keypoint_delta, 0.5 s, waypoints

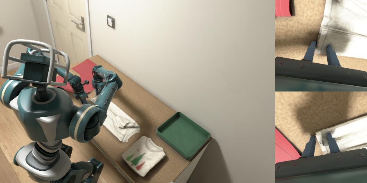R -197 1080 1114, 1 98 -18, 71 -13 -69, 33. L -286 1080 1017, 20 98 0, 71 -14 -69, 31. Base. Camera 1097, 6 67 74, 100 -9 0

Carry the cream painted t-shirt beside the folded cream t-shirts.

R505503495522495479477504522 L505503495480504519521496479 B500500500
